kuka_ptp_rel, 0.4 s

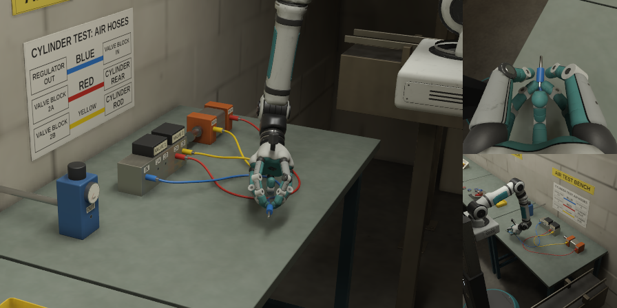R joints 1 69 105 -115 -52 151, 428 171 60, -25 72 -65, 73 -30 -62, 23, tips 0 -28 146, 27 -9 147, 8 6 145, 12 -17 93, -8 -6 145. Torso joints 912. Base. Camera -55 1714 826, 33 -87 -37, -93 -37 3

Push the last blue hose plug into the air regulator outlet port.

PTP_REL {A1 -2.33, A2 -8.88, A3 8.95, A4 14.95, A5 3.06, A6 0.58}
GRIP(21.9)
